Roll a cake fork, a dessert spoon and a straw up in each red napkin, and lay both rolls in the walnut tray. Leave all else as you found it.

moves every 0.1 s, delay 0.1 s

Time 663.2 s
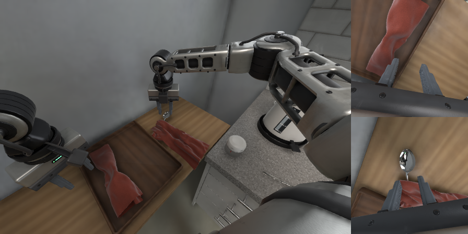C545 R487598354500600500600500494034e553530328 L436588283500600500451500413044e378536240 E478545

R497504502500514500496 L496500495
R497504502500513500500 L496500495
R498504502500512500500 L496500495
R499503502500509500500 L496500496
R499501501500506500500 L497499498
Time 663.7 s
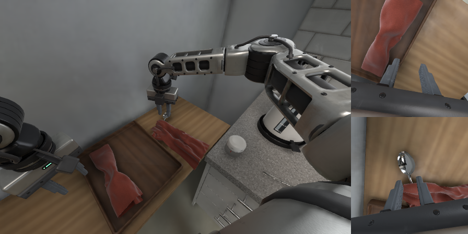C545 R486600355500600500595500469028e552531328 L434588280500600500451500413041e376536237 E478545

R500500500500503500500 L499499499
hold
R500500500
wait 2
R500502499
R499504498500499500503
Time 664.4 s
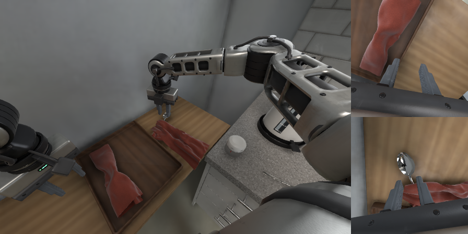C545 R486600355500600500594500465028e551531328 L433588280500600500451500413041e376536236 E478545

R499506497
R499507497500498500497
R500508498
R500509498500498501500
R500510498
